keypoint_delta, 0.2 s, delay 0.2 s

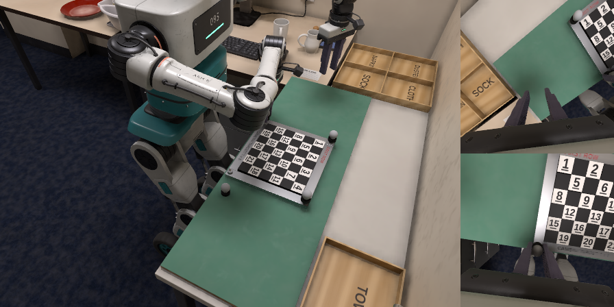R 121 736 892, -1 100 0, -45 0 -89, 26. L 349 641 1041, 0 100 0, -83 0 -55, 40. Base. Camera 788, 0 72 69, 100 1 0

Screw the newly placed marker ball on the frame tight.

R500500501516500478485499519 L500500500 B500500500
